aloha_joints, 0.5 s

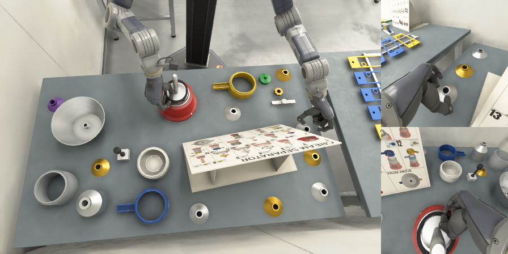R joints 14 52 -49 80 34 -86 65, 572 -22 97, -18 45 -88, 92 -25 -31, 0, tips 18 36 106, 19 53 108, 6 45 62, -10 43 55, -22 42 51. L joints 68 42 -55 76 10 -62 74, 559 535 42, 45 -12 -89, -26 -97 0, 32, tips 15 -14 108, 16 -79 109, 6 -44 74, -10 -40 66, -21 -39 60. Torso joints 535. Base. Camera 900 96 791, -33 -4 -94, -17 98 2
[1.189, 0.726, -0.955, 1.335, 0.183, -1.083, 1.288, 0.34, 0.015, -0.014, 0.108, 0.016, -0.079, 0.109, 0.006, -0.044, 0.074, -0.010, -0.040, 0.066, -0.021, -0.039, 0.060, 0.252, 0.901, -0.861, 1.389, 0.594, -1.505, 1.131, 0.00, 0.018, 0.036, 0.106, 0.019, 0.053, 0.108, 0.006, 0.045, 0.062, -0.010, 0.043, 0.055, -0.022, 0.042, 0.051, 0.535, 0.000, 0.000, 0.000]

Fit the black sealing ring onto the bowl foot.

[1.189, 0.726, -0.956, 1.335, 0.183, -1.083, 1.288, 0.34, 0.015, -0.014, 0.108, 0.015, -0.078, 0.108, 0.006, -0.043, 0.074, -0.010, -0.040, 0.065, -0.021, -0.039, 0.060, 0.265, 0.947, -0.827, 1.396, 0.629, -1.556, 1.109, 0.14, 0.017, 0.023, 0.107, 0.017, 0.068, 0.108, 0.006, 0.044, 0.067, -0.010, 0.042, 0.057, -0.022, 0.041, 0.052, 0.535, 0.000, 0.000, 0.000]
